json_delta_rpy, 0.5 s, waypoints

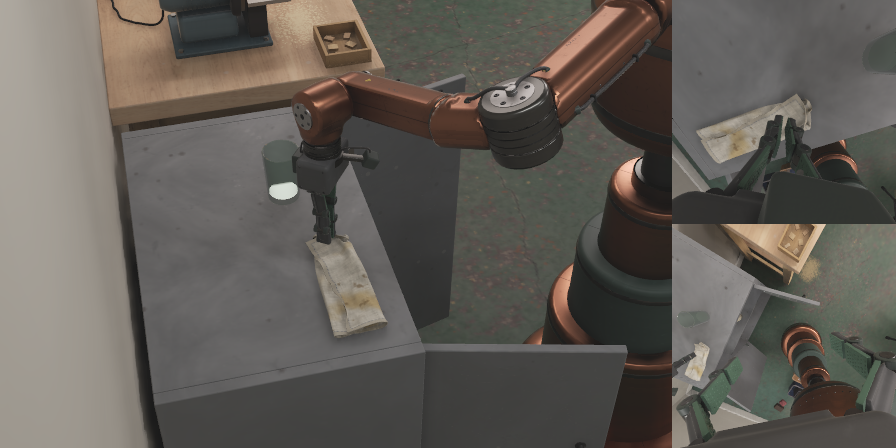R 502 94 1326, 0 0 -100, 0 -100 0, 138. L 437 603 971, 0 0 -100, 16 -99 0, 8. Camera -309 1710 2177, 41 -62 -67, -85 -53 -3

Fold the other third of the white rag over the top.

{"right": {"position": {"x": -0.1, "y": -0.1, "z": 0.1}}, "left": {"position": {"x": -4.6, "y": 1.5, "z": -9.2}, "rotation": {"roll": -1.2, "pitch": -0.3, "yaw": -19.5}}}
